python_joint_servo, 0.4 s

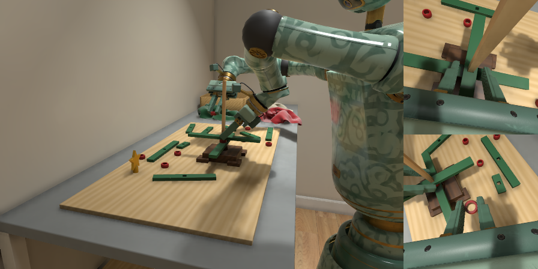R joints 96 69 -83 112 -90 62 -44, 532 -225 144, 30 61 -74, 90 -45 -1, 22. L joints 120 -5 -114 110 -153 90 90, 483 -88 94, 68 -12 -72, -19 -98 0, 40. Torso joints 227. Base. Camera 456 823 341, 11 -96 -26, -99 -12 0
right.servo_j([1.680, 1.211, -1.448, 1.952, -1.577, 1.074, -0.763])
right.gripper.move(0.022)
left.servo_j([2.091, -0.092, -1.989, 1.923, -2.669, 1.565, 1.573])
left.gripper.move(0.040)
torso.move(0.227)
base.move(0.000, 0.000, 0.000)

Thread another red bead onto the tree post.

right.servo_j([1.851, 1.149, -1.419, 2.060, -1.622, 1.186, -0.546])
right.gripper.move(0.000)
left.servo_j([2.101, -0.091, -1.981, 1.933, -2.661, 1.574, 1.571])
